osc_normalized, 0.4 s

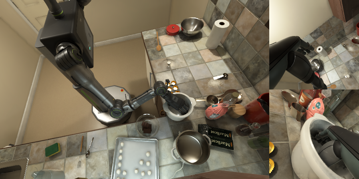R 675 -495 55, 9 -6 -99, 78 -62 11, 103, tips 12 2 150, 25 123 149, 4 123 150, -14 127 144, -32 122 123. L 712 -24 802, 0 0 -100, -100 0 0, 114, tips 18 13 147, 25 -124 148, 5 -124 149, -15 -125 145, -33 -123 122. Camera 421 -823 992, -3 50 -86, 98 -16 -13

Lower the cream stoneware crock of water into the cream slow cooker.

[-0.004, -0.034, 0.421, 0.000, 0.000, 0.000, -1.00, 0.006, -0.003, -0.003, -0.002, 0.007, -0.002, 0.007, 0.004, 0.000, -0.007, -0.006, 0.002, -0.002, 0.008, -0.003, -0.003, 0.003, 0.004, 0.000, 0.000, 0.000, -1.00, 0.000, 0.000, 0.000, 0.000, 0.000, 0.000, 0.000, 0.000, 0.000, 0.000, 0.000, 0.000, 0.000, 0.000, 0.000]
